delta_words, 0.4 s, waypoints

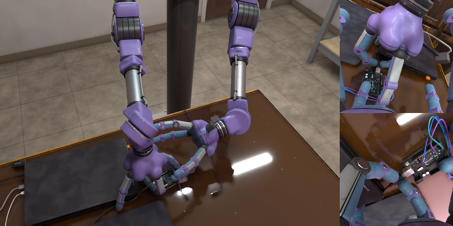R -62 893 507, 7 99 -9, 63 -11 -77, 5, tips 0 -8 163, 117 4 176, 0 17 162, -121 0 175. L -5 791 559, -89 16 -42, -30 -91 29, 187, tips 0 110 179, 110 0 179, 0 -97 179, -110 0 179. Camera 904, 0 73 69, 100 -1 0

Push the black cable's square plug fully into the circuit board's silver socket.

R right 7 down 7 away 4 tipnear 1 ccw 1 tipleft 1 close 5t500517485i498496501m500477481r504500502 L down 11 away 7 tipaway 2 tipleft 1 open 8t500500500i500500500m492451477
